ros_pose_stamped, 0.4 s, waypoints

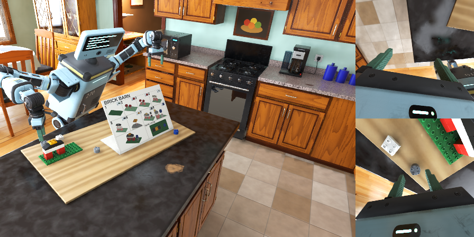R 208 -602 72, 1 0 -100, 60 -80 0, 54. L 471 302 293, 0 0 -100, -47 -88 0, 110. Base. Camera 1223 -1454 831, -26 85 -47, 94 33 7
right_pose: {position: {x: 0.2085, y: -0.6016, z: 0.0718}, orientation: {x: 0.949, y: 0.317, z: 0.003, w: 0.001}}
right_gripper: {position: 0.0539}
left_pose: {position: {x: 0.4706, y: 0.3019, z: 0.2929}, orientation: {x: 0.970, y: -0.242, z: -0.001, w: 0.002}}
left_gripper: {position: 0.1100}
base: {forward: 0.0000, left: 0.0000, turn_left: 0.000}

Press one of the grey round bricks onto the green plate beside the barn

right_pose: {position: {x: 0.2098, y: -0.6020, z: 0.0653}, orientation: {x: 0.948, y: 0.318, z: 0.003, w: 0.002}}
left_pose: {position: {x: 0.4707, y: 0.3022, z: 0.2932}, orientation: {x: 0.970, y: -0.242, z: -0.001, w: 0.002}}
